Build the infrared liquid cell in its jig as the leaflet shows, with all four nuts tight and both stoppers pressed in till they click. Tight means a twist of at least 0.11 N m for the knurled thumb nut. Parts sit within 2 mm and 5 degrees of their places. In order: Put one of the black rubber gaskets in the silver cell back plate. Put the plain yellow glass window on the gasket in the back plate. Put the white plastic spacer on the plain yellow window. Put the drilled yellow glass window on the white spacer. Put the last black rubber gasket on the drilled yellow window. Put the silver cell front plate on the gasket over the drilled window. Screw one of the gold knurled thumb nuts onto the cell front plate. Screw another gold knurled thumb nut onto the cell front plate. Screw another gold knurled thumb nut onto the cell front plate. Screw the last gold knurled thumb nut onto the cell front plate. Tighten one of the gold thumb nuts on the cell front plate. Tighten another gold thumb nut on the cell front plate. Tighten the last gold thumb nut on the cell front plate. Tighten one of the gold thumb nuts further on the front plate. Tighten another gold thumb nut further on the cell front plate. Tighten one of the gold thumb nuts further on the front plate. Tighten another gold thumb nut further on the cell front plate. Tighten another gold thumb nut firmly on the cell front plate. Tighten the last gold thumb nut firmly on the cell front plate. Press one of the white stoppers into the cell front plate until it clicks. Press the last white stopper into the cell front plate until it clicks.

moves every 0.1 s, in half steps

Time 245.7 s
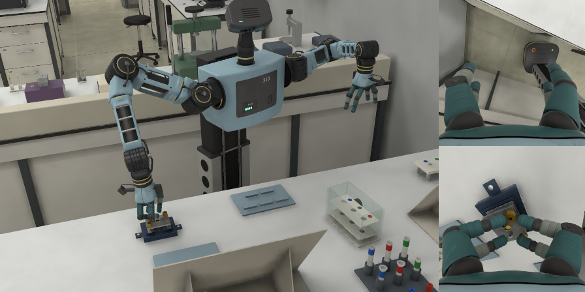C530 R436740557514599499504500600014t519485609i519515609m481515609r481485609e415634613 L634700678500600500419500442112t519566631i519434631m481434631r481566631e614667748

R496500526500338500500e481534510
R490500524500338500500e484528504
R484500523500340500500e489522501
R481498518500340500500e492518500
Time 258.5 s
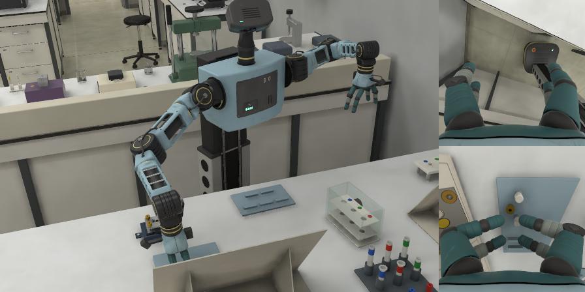C530 R461743502507600503471500596018t519483609i519517609m481517609r481483609e435688574 L634700678500600500419500442112t519566631i519434631m481434631r481566631e614667748

hold
hold
hold
R500500500500502500500t500501500i500499500m500499500r500501500
R500506500500510500500i500498499m500498499r500502499
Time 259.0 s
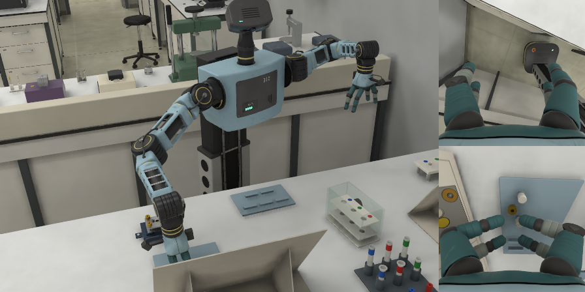C530 R461743501507600502469500595018t519483609i519517609m481517609r481483609e436688574 L634700678500600500419500442112t519566631i519434631m481434631r481566631e614667748

R500512500500518500500t500503498i500495497m500495497r500505497
R500522500500522500500t500501500i500498499m500498499r500502499
R500528502500520500500t500503499i500496498m500496498r500504498
R500528502t500500501i500500501m500500501r500500501
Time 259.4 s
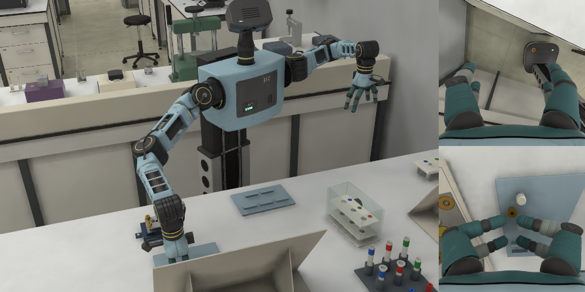C530 R461746501507600502479500598013t519485608i519514608m481514608r481486607e437689574 L634700678500600500419500442112t519566631i519434631m481434631r481566631e614667748

R500522502t500500501i500501502m500501502r500499502
Ri500502502m500502502r500498502
R500506502
Rm500501500
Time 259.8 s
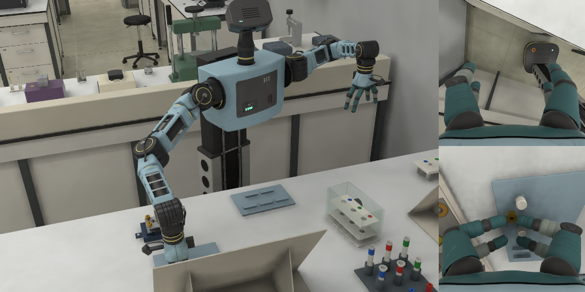C530 R461749501507600502482500598013t519485609i519514609m481515609r481486609e437690574 L634700678500600500419500442112t519566631i519434631m481434631r481566631e614667748

hold
Rt500505500i500495500m500495500r500505500
hold
Rt500505500i500495500m500495500
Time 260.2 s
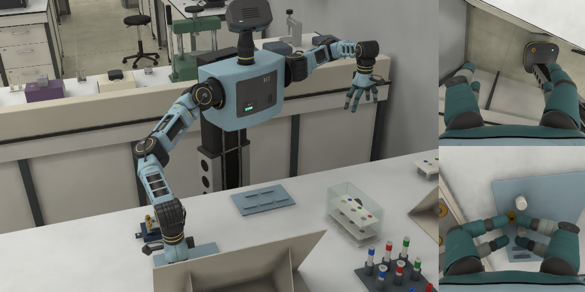C530 R461749501507600501482500598007t519488609i519512610m481511609r481489609e437690574 L634700678500600500419500442112t519566631i519434631m481434631r481566631e614667748

Rt500499500i500500499m500495500r500505500
Rt500499500m500495500r500505500
Ri500501500m500495500r500505500
Rt500501499i500498499m500499499r500500499
Rt500504498i500495498m500498497r500502497
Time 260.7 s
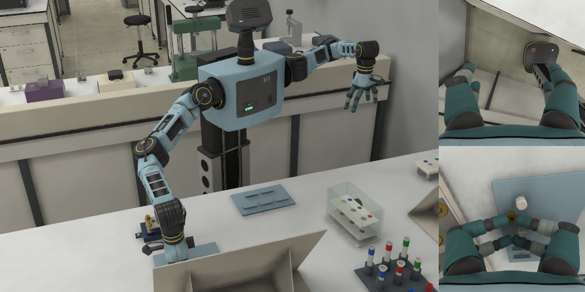C530 R461749501507600501482500598006t519489609i519511608m481507609r481493609e437690574 L634700678500600500419500442112t519566631i519434631m481434631r481566631e614667748

hold
hold
R500488502i500495497m500497498r500503498
R499474504t500504498i500494497
R498448510498492500500i500493496m500496498r500504498
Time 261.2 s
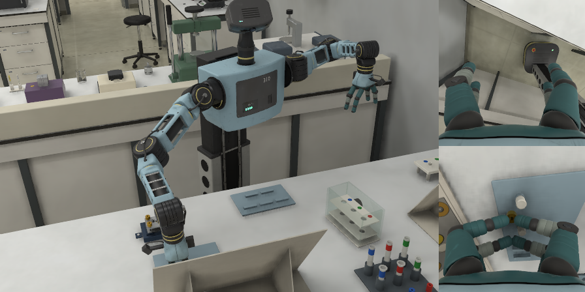C530 R461748501507600501482500598006t519489609i519511609m481506608r481494607e437690574 L634700678500600500419500442112t519566631i519434631m481434631r481566631e614667748

R496428524498480500500t500505497i500493495m500495497r500505497
R487428552500452500500
R482440580500422500500t500506496i500491494m500494496r500506496
R476460595502400500500
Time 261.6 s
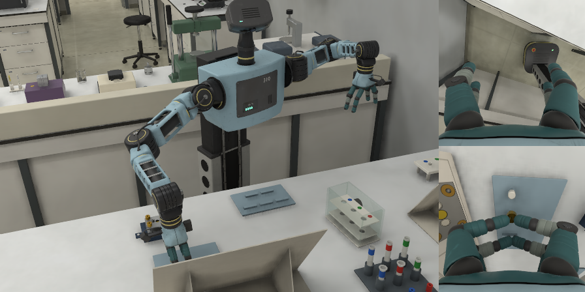C530 R459738507506600501462501593005t519490609i519510609m481506608r481494607e428682578 L634700678500600500419500442112t519566631i519434631m481434631r481566631e614667748

R480474594502388500500
R482484586504384499500
R481490576504382499500
R477494568504384499500
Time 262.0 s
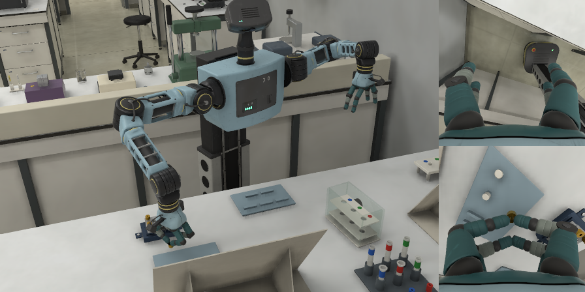C530 R456735520503600505415500553004t519490609i519510609m481506608r481494607e422657583 L634700678500600500419500442112t519566631i519434631m481434631r481566631e614667748

R470494563502384499500
R468496560502384499500
R467496558502384499500
R470496554502384500500
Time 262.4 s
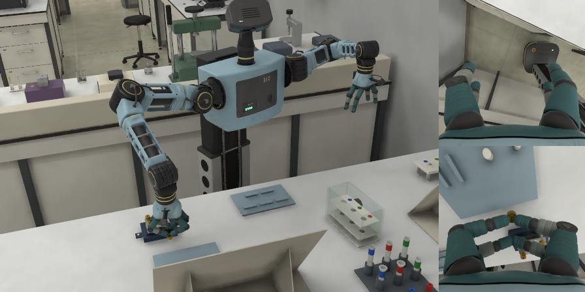C530 R452735530499600506400500492004t519490609i519510609m481506608r481494607e421645588 L634700678500600500419500442112t519566631i519434631m481434631r481566631e614667748

R471496550502384500500
R474496547500384500500
R475496543502384500500
R478496540502384500500
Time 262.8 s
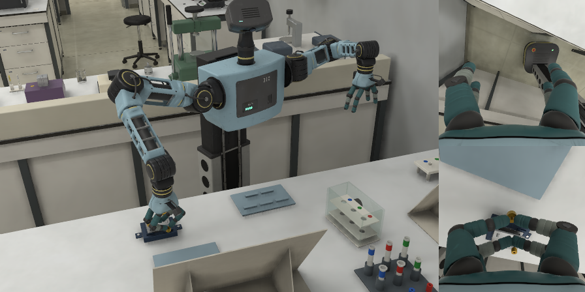C530 R447734537495600504425499434005t519490609i519511609m481506608r481494607e420640593 L634700678500600500419500442112t519566631i519434631m481434631r481566631e614667748

R480496538502384500500
R482498539500386500500
R483500541500388500500
R486502546500398500500
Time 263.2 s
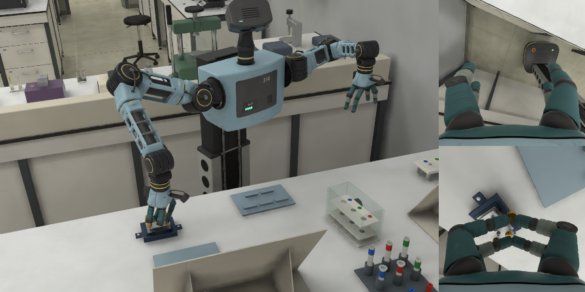C530 R444734543493600501478499403005t519490609i519511609m481506608r481494607e419636599 L634700678500600500419500442112t519566631i519434631m481434631r481566631e614667748

R490504547502414500500
R492506541502436500500
R494506532502458500500
R498504518500476498500
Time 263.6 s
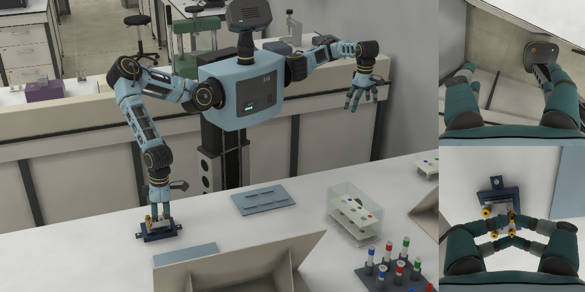C530 R443735549493600498518499402005t519490609i519511609m481506608r481494607e418633604 L634700678500600500419500442112t519566631i519434631m481434631r481566631e614667748

hold
R499500504
Rt500505497i500491492
hold
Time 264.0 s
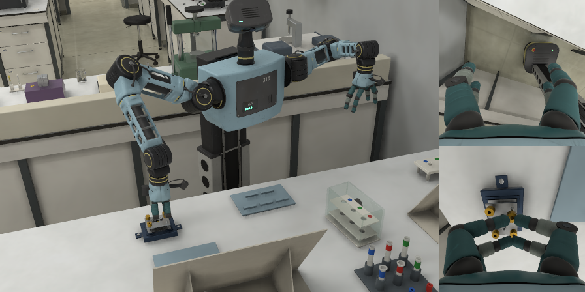C530 R442735550494600498523499403005t519490609i519511609m481506608r481494607e418632604 L634700678500600500419500442112t519566631i519434631m481434631r481566631e614667748

hold
R500502502
R502506500
R502510500
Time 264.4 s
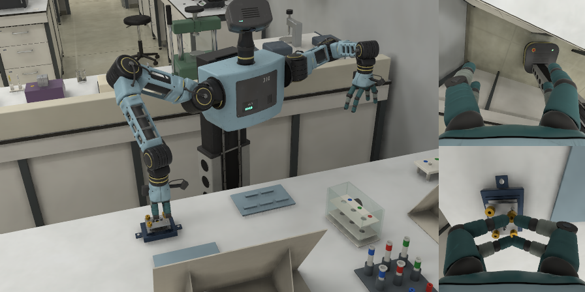C530 R443735550494600498523499403005t519489610i519510608m481506608r481494607e418633604 L634700678500600500419500442112t519566631i519434631m481434631r481566631e614667748

R502512499501500502500
R502512500
R500512500i500492495
R500512502
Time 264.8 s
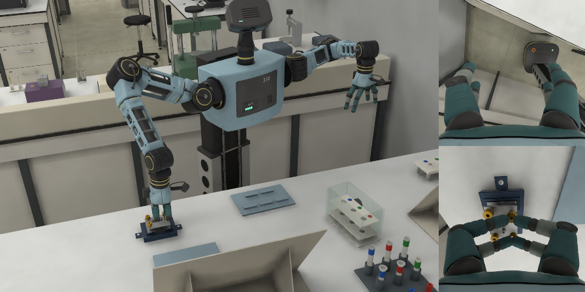C530 R443737550493600499523500403005t519489610i519510608m481506608r481494607e418634602 L634700678500600500419500442112t519566631i519434631m481434631r481566631e614667748

R500512502
hold
R498506501
R497502503
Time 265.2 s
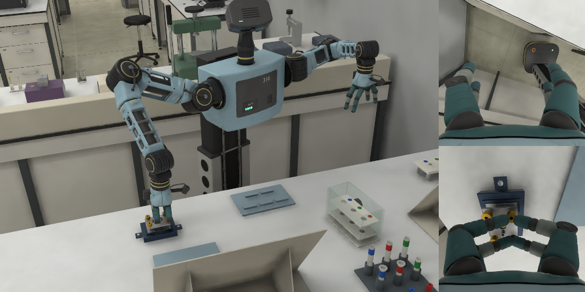C530 R443739550493600499523500403005t519489610i519510608m481506608r481494607e418635602 L634700678500600500419500442112t519566631i519434631m481434631r481566631e614667748

hold
hold
hold
R498498510498546500500
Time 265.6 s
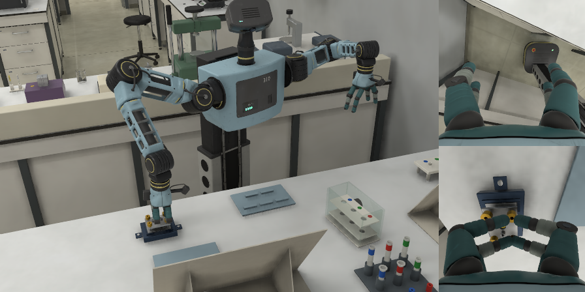C530 R443739550493600499523500403005t519490609i519510609m481506608r481494607e418635602 L634700678500600500419500442112t519566631i519434631m481434631r481566631e614667748

R498498516500594500500
R501498521500634500500
R505498522500650500500
R509498521500654500500
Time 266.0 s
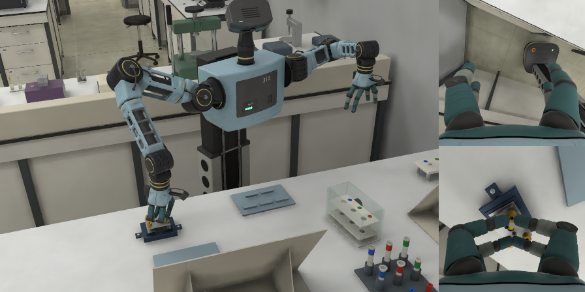C530 R443739553493600503465500406005t519490610i519510609m481506608r481494607e420633601 L634700678500600500419500442112t519566631i519434631m481434631r481566631e614667748

R512498519500654500500
R515498516500654500500
R518498511500656500500
R519498507500656500500
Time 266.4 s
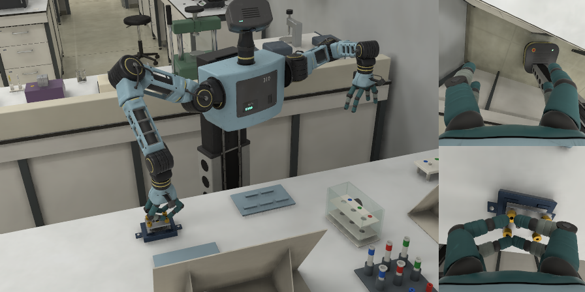C530 R445739555497600507407500464005t519489610i519510609m481506608r481494607e421631600 L634700678500600500419500442112t519566631i519434631m481434631r481566631e614667748

R518500502498656500500
R519500499500656500500
R516500494500656500500
R515500489500656500500
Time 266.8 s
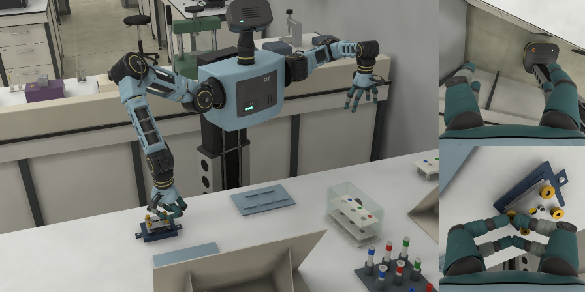C530 R449739555503600506411500546005t519489610i519510609m481506608r481494607e424628598 L634700678500600500419500442112t519566631i519434631m481434631r481566631e614667748

R512498486500654500500
R506498483500654500500
R502498482500656500500
R499500481498656500500
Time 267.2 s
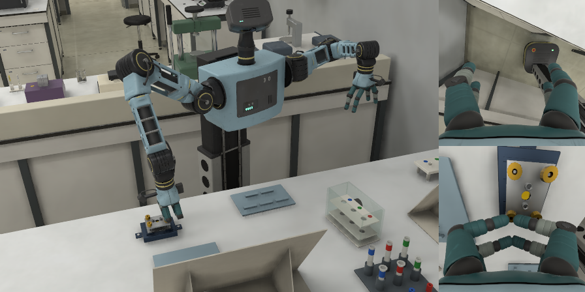C530 R451739552507600502476500597005t519489610i519510609m481506608r481494607e430624595 L634700678500600500419500442112t519566631i519434631m481434631r481566631e614667748

R492500482498656500500
R488500483500656500500
R484500483500656500500
R481500487500656500500
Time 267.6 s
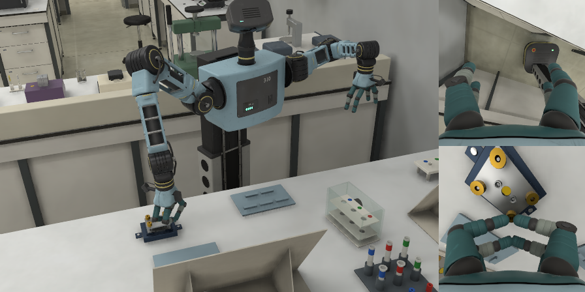C530 R451739549506600496557500582005t519489610i519510609m481506608r481494607e439620591 L634700678500600500419500442112t519566631i519434631m481434631r481566631e614667748

R477500492500656500500
R476498496500656500500
R475500500500656500500e555490479
R474500504500656500500e534496486
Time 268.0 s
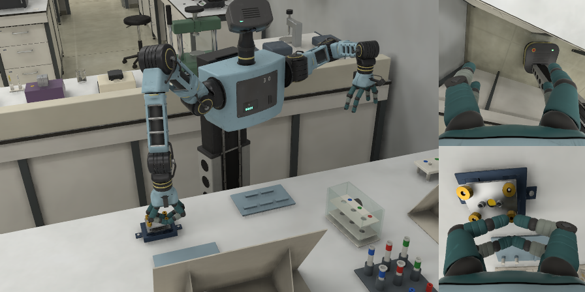C530 R448739547501600493599500510005t519489610i519510609m481506608r481494607e449617586 L634700678500600500419500442112t519566631i519434631m481434631r481566631e614667748

R475500508500648500500t500505496i500494496m500496497r500504497e516498494
R481500510500614500500t500502499i500498499m500499499r500501499e507500498
R487500509500572502500t500499500i500501500m500501500r500499500e502500499
R494500507500536502500t500496500i500503500m500503500r500497500e502500499
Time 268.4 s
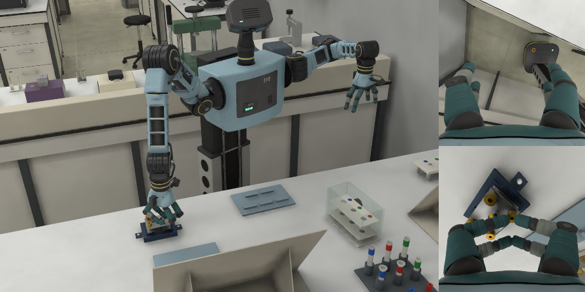C530 R445739548496600494584500445005t519490609i519511610m481506608r481493607e451617586 L634700678500600500419500442112t519566631i519434631m481434631r481566631e614667748

Rt500494500i500505499m500505500r500495500
Rt500496500
Ri500502500m500506501r500495501
Rr500496501
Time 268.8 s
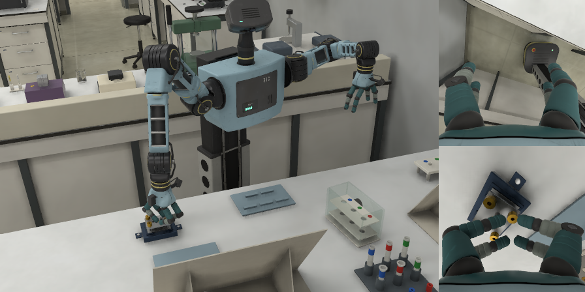C530 R445739548495600495580500440015t519485609i519515609m481511608r481489608e452617586 L634700678500600500419500442112t519566631i519434631m481434631r481566631e614667748

hold
R498498500498492500500r500498501
R503498497491452502500r500498501
R509498490486408505500
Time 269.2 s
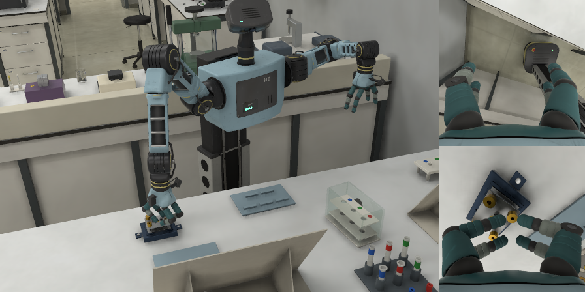C530 R445739548496600493584500445014t519485609i519515609m481514609r481486609e451616586 L634700678500600500419500442112t519566631i519434631m481434631r481566631e614667748

R517500492487372503500
R522500495491354502500m500501500
R524500502494348499500
R523500508498346500500
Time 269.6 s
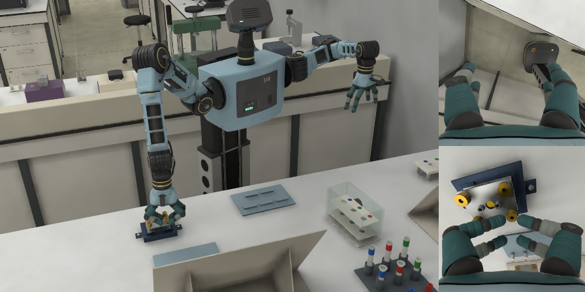C530 R448739546503599487599500516014t519485609i519515609m481515609r481485609e441618591 L634700678500600500419500442112t519566631i519434631m481434631r481566631e614667748

R522500512498346500500
R518500517498346501500
R515500520498346500500
R511500523498346500500
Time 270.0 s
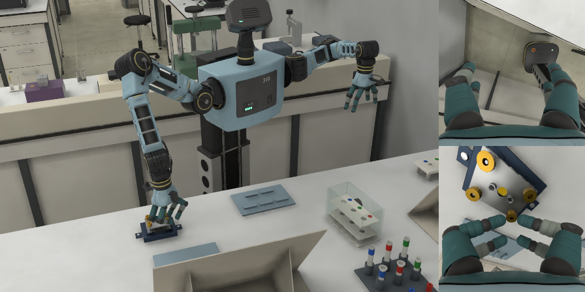C530 R451739549512599492554500584014t519485609i519515609m481515609r481485609e427626598 L634700678500600500419500442112t519566631i519434631m481434631r481566631e614667748

R506500524500346500500
R502500525500346500500
R496500526500346500500
R492500525498346500500
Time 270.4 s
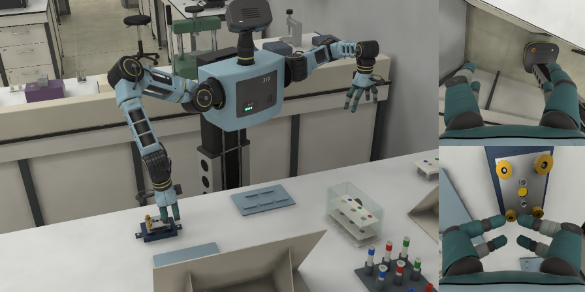C530 R452739553514599504473500596014t519485609i519515609m481515609r481485609e420633601 L634700678500600500419500442112t519566631i519434631m481434631r481566631e614667748

R486500523498346500500
R481500520498346500500
R478498515500346502500
R475498508500346502500
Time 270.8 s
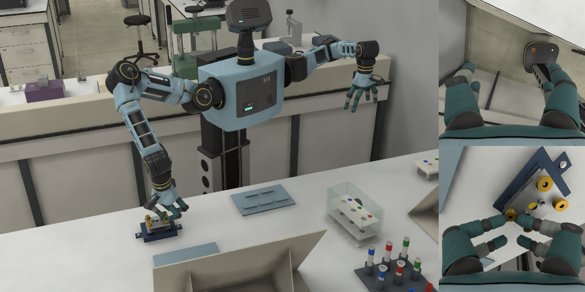C530 R449739556507599512410501543014t519485609i519515609m481515609r481485609e418636602 L634700678500600500419500442112t519566631i519434631m481434631r481566631e614667748

R474498504500346502500
R476500498500346500500
R477500494500346500500
R478500490500346500500t500505500i500495500m500495500r500505500
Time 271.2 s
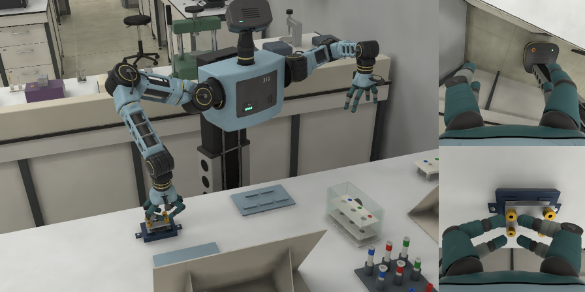C530 R445739556495599512408500461014t519485609i519515609m481515609r481485609e417638601 L634700678500600500419500442112t519566631i519434631m481434631r481566631e614667748

R481500485500346500500
R484500483500352502500t500505500i500495500r500505500
R489500485500388502500t500505500i500499500m500495500r500505500
R494500490500428502500t500500499m500495500r500505500e495506505
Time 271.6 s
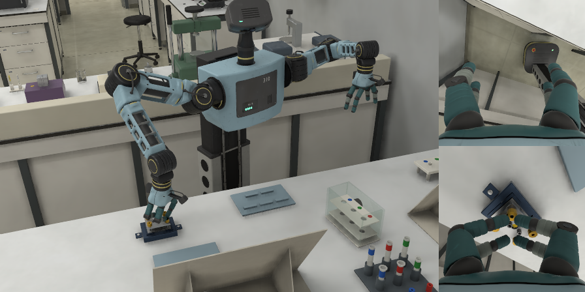C530 R442739553488599505463500407005t519490610i519511609m481510609r481490609e417638602 L634700678500600500419500442112t519566631i519434631m481434631r481566631e614667748

R497500495500462500500m500495500r500505500e495506505
R498500500500488500500t500501499i500499499m500499500r500501500
R502500507500540500500t500503499i500496498m500499498r500502498
R506500516500590500500t500505498i500493496m500496496r500504496
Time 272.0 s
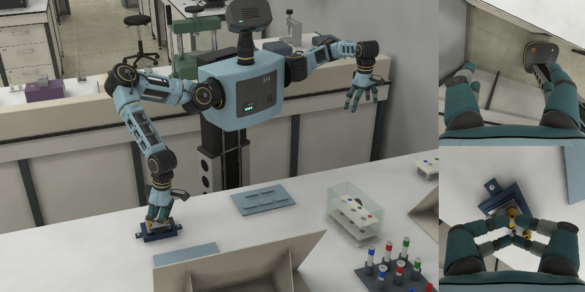C530 R442739553487599503474500404005t519490609i519511609m481507609r481493609e416639602 L634700678500600500419500442112t519566631i519434631m481434631r481566631e614667748

R512500519500630500500t500506496i500492494m500494494r500506494
R516500518500648500500t500506496i500491494r500506495
R519500515502656499500m500495496
R522500512502656499500
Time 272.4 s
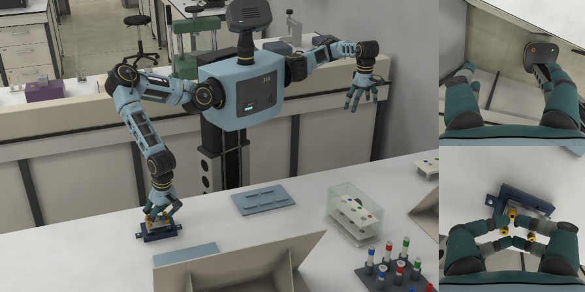C530 R444739556493599511415500447005t519490609i519511609m481506607r481494607e417638601 L634700678500600500419500442112t519566631i519434631m481434631r481566631e614667748

R523500506500658498500
R525500500500658500500
R522500495500658500500
R521500489502658500500
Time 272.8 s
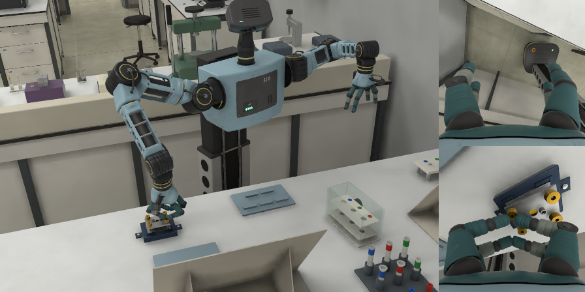C530 R449739556504599512404500530005t519490609i519511609m481506607r481494607e417637601 L634700678500600500419500442112t519566631i519434631m481434631r481566631e614667748

R516500485502658499500
R513500481500658498500e510482502
R507500479500658498500
R503500478500658500500
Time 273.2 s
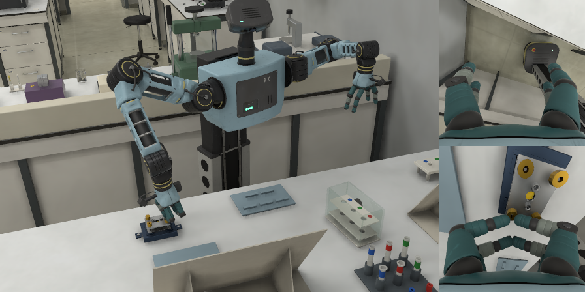C530 R452739553513599505460500592005t519490609i519511609m481506607r481494607e419634601 L634700678500600500419500442112t519566631i519434631m481434631r481566631e614667748

R498500477500658500500
R491500477500658500500
R486500480500658498500
R482500483500658498500
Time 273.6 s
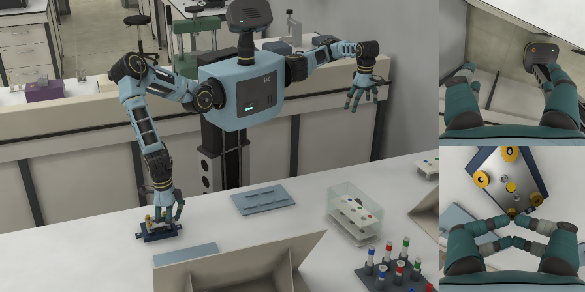C530 R452739549512599494544500590005t519490609i519511609m481506607r481494607e425627599 L634700678500600500419500442112t519566631i519434631m481434631r481566631e614667748

R477500486500658498500
R473500491500658500500
R472500497500658500500
R473500501500656500500
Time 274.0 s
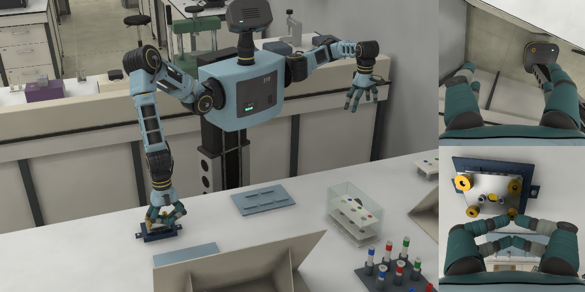C530 R448739546504599487597499525005t519490609i519511610m481506607r481494607e438619592 L634700678500600500419500442112t519566631i519434631m481434631r481566631e614667748

R473502508500656500500e598474455
R474502512500656500500e570486466
R477500519500656502500e542494480
R479500519502650500500t500505497i500494496m500496498r500504498e522500487
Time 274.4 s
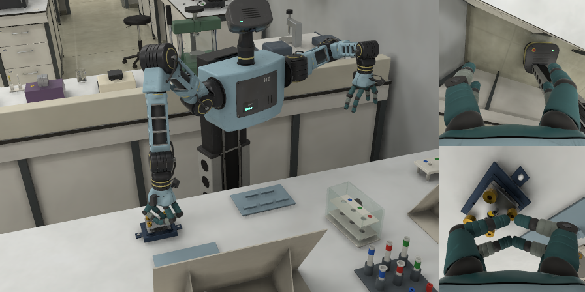C530 R444739547493599488582499443005t519490609i519511610m481506607r481494607e450616587 L634700678500600500419500442112t519566631i519434631m481434631r481566631e614667748

R483502516502616500500t500502499i500498499m500499499r500501499e513502489
R487502511502574500500t500499500i500501500m500501500r500499500e508504492
R492502506500536500500t500496500i500503500m500503500r500497500e506502493
Rt500494500i500506500m500505500r500495500e503502497
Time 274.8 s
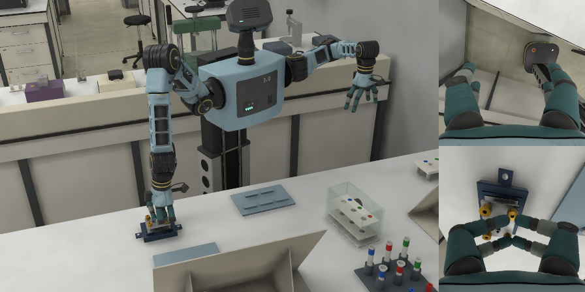C530 R442739549488599494543500410006t519489609i519512609m481507607r481493608e452616586 L634700678500600500419500442112t519566631i519434631m481434631r481566631e614667748

Ri500505500
Ri500503500m500504500r500495500
Ri500500499m500504501r500496501
Ri500499500r500496501
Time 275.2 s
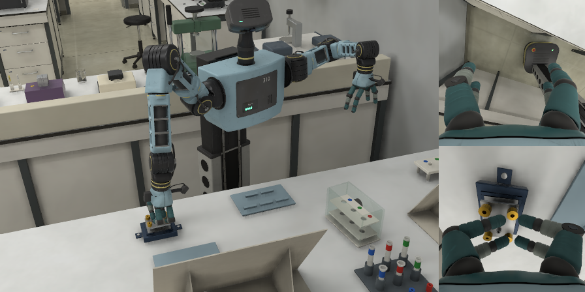C530 R442740549488599494541499409015t519484609i519516609m481512607r481488608e452616585 L634700678500600500419500442112t519566631i519434631m481434631r481566631e614667748

hold
Rt500501500m500502501
R504498499500476502500
R512496495499432504500
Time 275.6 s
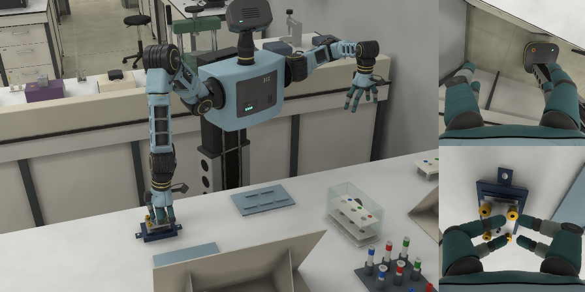C530 R442740549488599493547500412014t519485609i519515609m481515609r481485609e452616585 L634700678500600500419500442112t519566631i519434631m481434631r481566631e614667748

R517496490499388504500e464502520
R521498489500362502500e434510531
R521500491500352500500e414520540
R522500493500350500500e404530544
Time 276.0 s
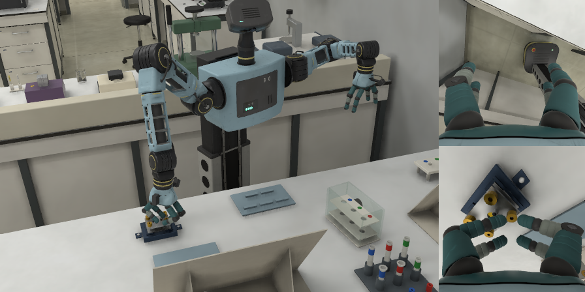C530 R446739547495599487594500465014t519485609i519515609m481515609r481485609e444617589 L634700678500600500419500442112t519566631i519434631m481434631r481566631e614667748

R524500496500348500500e403540548
R524500502500348500500e408548547
R523500508500348502500e416552545
R524500512500348500500
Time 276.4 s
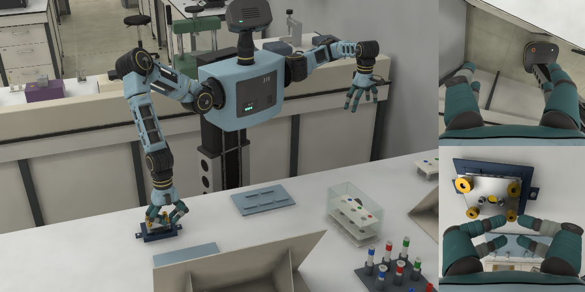C530 R450739547506599487589501545014t519485609i519515609m481515609r481485609e429624597 L634700678500600500419500442112t519566631i519434631m481434631r481566631e614667748

R520500518500346500500
R517500521502346500500
R511500523500346500500
R506500524500348500500
